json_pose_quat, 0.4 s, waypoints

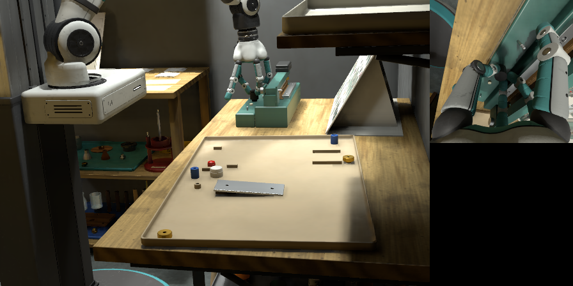R 443 374 75, 7 0 -100, 92 -38 7, 20, tips 0 -17 146, 89 -29 145, 13 11 146, -8 17 146, -95 -31 143. Base. Camera 762 -1355 438, -24 93 -29, 97 23 -6
{"arm": {"position": [0.443, 0.374, 0.075], "rotation": [0.020, 0.829, 0.558, 0.029], "gripper": 0.020, "thumb": [0.000, -0.017, 0.146], "index": [0.089, -0.029, 0.145], "middle": [0.013, 0.011, 0.146], "ring": [-0.008, 0.017, 0.146], "little": [-0.095, -0.031, 0.143]}, "base": [0.000, 0.000, 0.000]}

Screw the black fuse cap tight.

{"arm": {"position": [0.443, 0.374, 0.077], "rotation": [0.020, 0.831, 0.555, 0.029], "gripper": 0.023, "thumb": [0.000, -0.019, 0.147], "middle": [0.013, 0.013, 0.146], "ring": [-0.009, 0.019, 0.146], "little": [-0.096, -0.031, 0.143]}}
